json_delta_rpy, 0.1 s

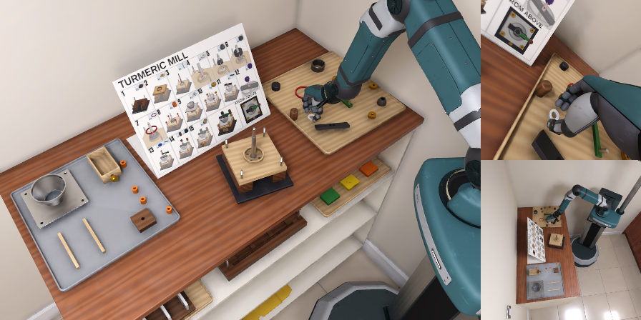R 277 -516 26, 0 0 -100, 36 -93 0, 29, tips 16 25 124, 21 68 125, 4 69 125. Base. Camera 516 454 1029, -1 -62 -78, -100 3 -1

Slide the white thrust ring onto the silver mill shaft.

{"arm": {"grip": 0.35}}
